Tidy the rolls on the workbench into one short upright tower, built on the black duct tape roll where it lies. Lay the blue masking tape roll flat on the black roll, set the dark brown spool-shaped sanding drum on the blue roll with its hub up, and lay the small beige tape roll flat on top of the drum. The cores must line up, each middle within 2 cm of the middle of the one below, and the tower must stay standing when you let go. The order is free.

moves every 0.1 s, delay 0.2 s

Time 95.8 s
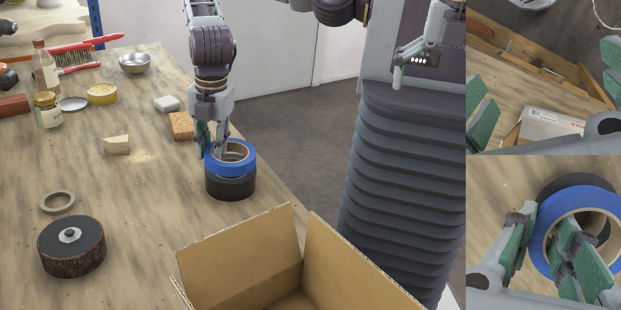C534 R496636457500600500594500465024e487555555 L592583425500600500593500464112e686536390

R502506501
hold
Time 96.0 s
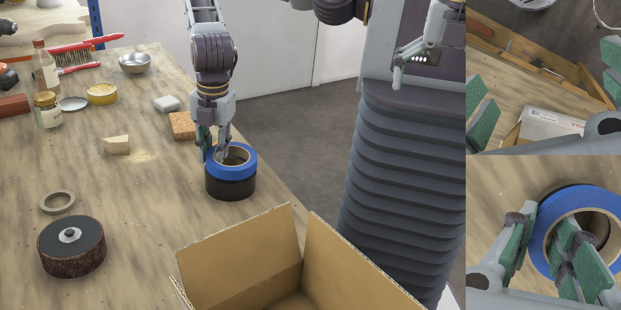C534 R496640458500600500594500465024e487555555 L591584424500600500593500464112e685536390

hold
hold
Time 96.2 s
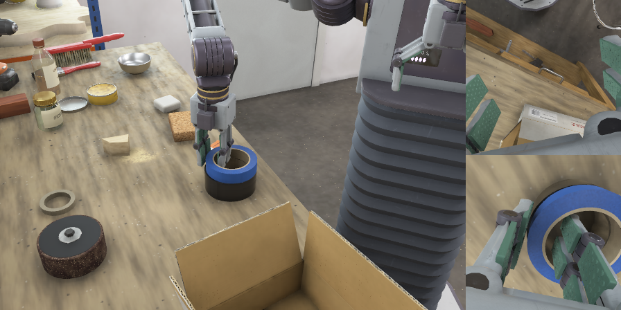C534 R496641458500600500594500465046e487555555 L591584424500600500593500464112e685536390

hold
hold
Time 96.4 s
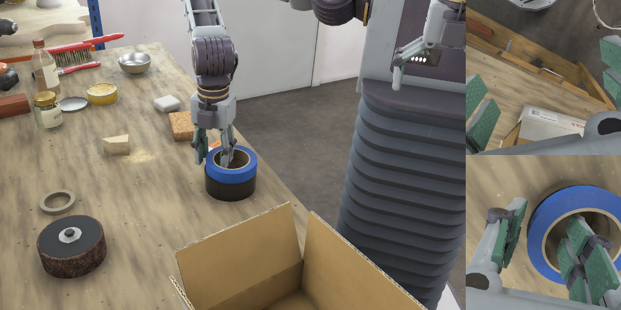C534 R497641458500600500594500465046e487555555 L591583424500600500593500464112e685536390

hold
hold
R501499500
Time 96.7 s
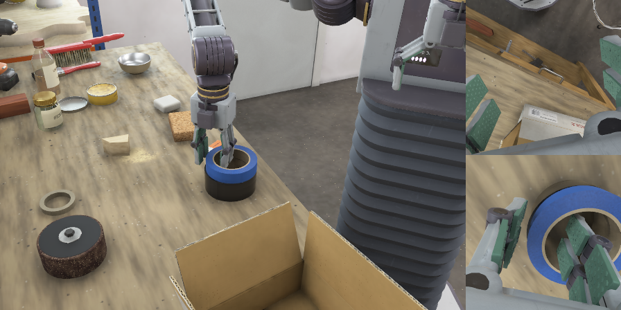C534 R496641458500600500594500465046e487555555 L591583424500600500593500464112e685536390

hold
hold
hold
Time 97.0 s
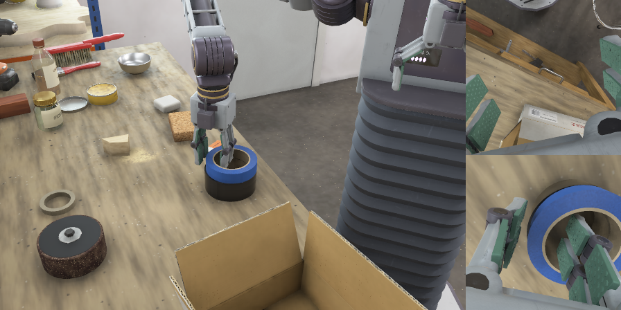C534 R496641458500600500594500465046e487555555 L591583424500600500593500464112e685536390

R502485501
R501472499500501500492
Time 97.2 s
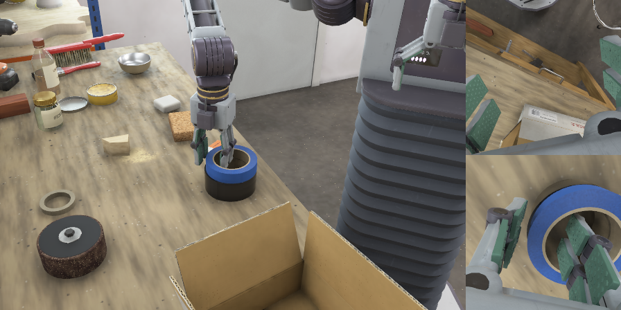C534 R496641458500600500594500465046e487555555 L591583424500600500593500464112e686536390

R491466491500503500500
R480469481501505500500
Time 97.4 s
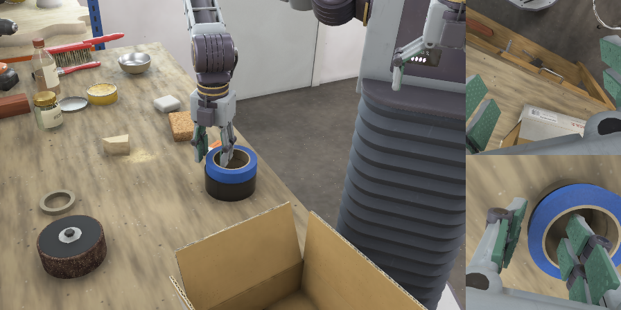C534 R496637458500600499593500464046e487555555 L591583424500600500593500464112e686536390

R469480471501508500500
R462492464500510500500
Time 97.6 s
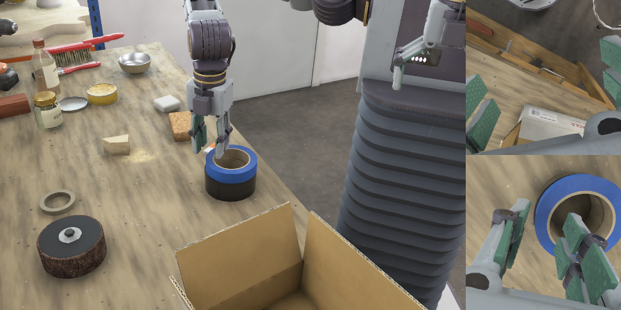C534 R494630456500600500592500462038e487555556 L592583424500600500593500464112e686536390

R458499461500510500500
R459500461500510500500
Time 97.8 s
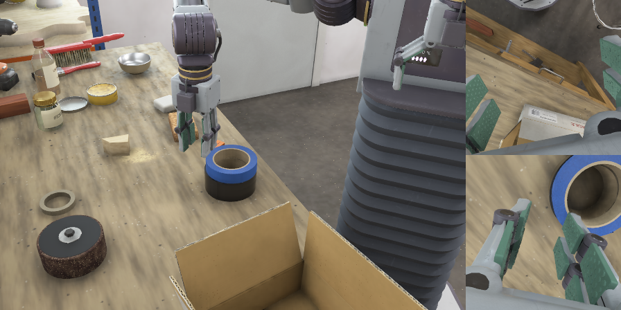C534 R486627449500600500590500456038e484560551 L591583424500600500593500464112e686536390

R459500461500510501500
R460500462500510502500
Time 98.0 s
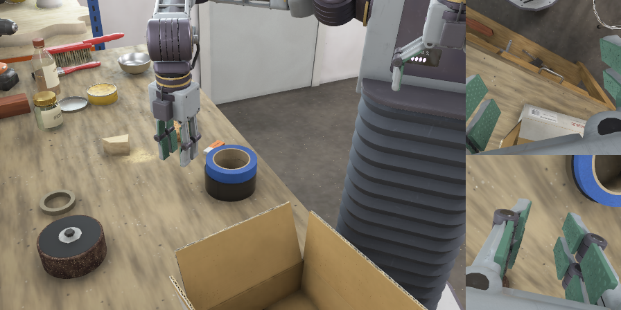C534 R475627439501600500586499448038e480571539 L591584424500600500593500464112e685536390

R460502463500510502500
R460504463499511501500
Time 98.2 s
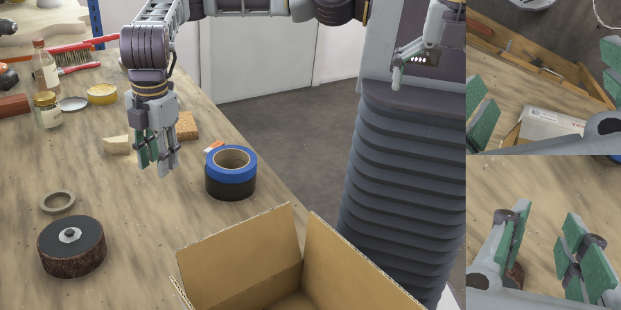C534 R466627431501600501582500442038e479579530 L591583424500600500593500464112e686536390

R461505464499510501500
R463505465500510502500
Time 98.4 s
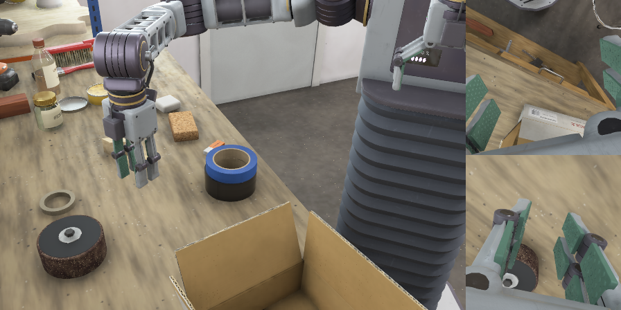C534 R459628425501600501578500438038e478582525 L591583424500600500593500464112e686536390

R466505467500509502500
R469506470499508502500
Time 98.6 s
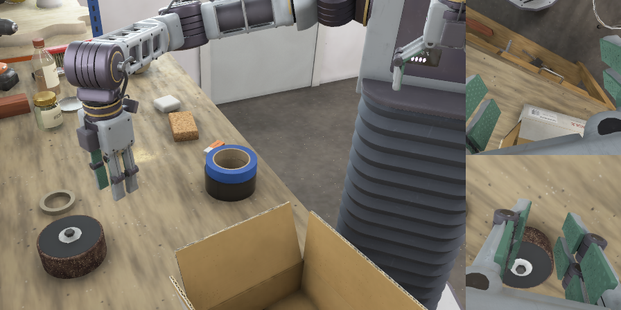C534 R448630415501600500572499431038e480588510 L591583424500600500593500464112e686536390

R472508474499507502500
R478514479500506502500
